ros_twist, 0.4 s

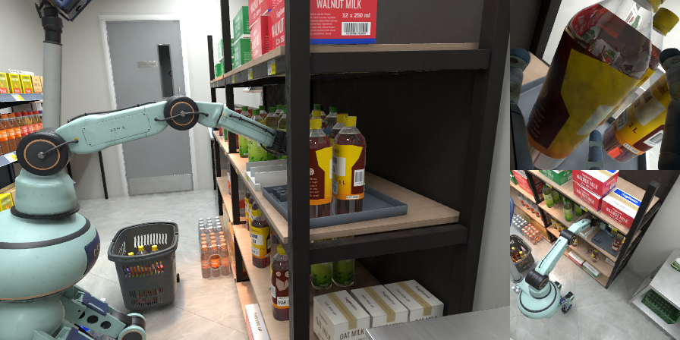R 746 -171 1017, 36 -93 -4, -93 -36 0, 142, tips 0 -82 147, 71 41 147, -70 41 147. Base. Camera 292 -1009 1204, 24 94 -24, 97 -26 -4

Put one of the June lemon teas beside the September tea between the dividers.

twist: {linear: {x: 0.011, y: -0.023, z: 0.000}, angular: {x: 0.00, y: 0.00, z: 0.00}}
gripper: {position: 0.142}
thumb: {thumb_x: 0.000, thumb_y: 0.000, thumb_z: 0.000}
index: {index_x: 0.000, index_y: 0.000, index_z: 0.000}
middle: {middle_x: 0.000, middle_y: 0.000, middle_z: 0.000}
cmd_vel: {linear: {x: 0.000, y: 0.000}, angular: {z: 0.000}}
